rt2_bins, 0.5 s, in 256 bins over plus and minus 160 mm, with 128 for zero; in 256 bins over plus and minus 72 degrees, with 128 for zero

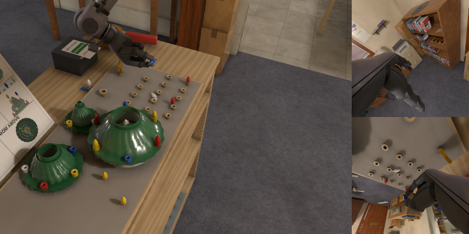R 16 -452 989, -38 92 -5, -31 -18 -93, 1, tips 14 35 124, 21 57 126, 5 44 69, -12 41 60, -27 39 55. L 488 386 1466, 0 0 -100, -100 0 0, 96, tips 15 12 123, 26 -105 124, 5 -106 125, -16 -106 122, -40 -102 103. Base. Camera 702 97 1614, -60 -38 -71, -59 81 7

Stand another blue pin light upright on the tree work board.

0 108 143 125 152 83 157 255 128 128 128 128 128 128 128 128 128 128 128 128 128 128 128 128 128 128 128 128 128 0 128 128 128 128 128 128 128 128 128 128 128 128 128 128 128 128 128 128
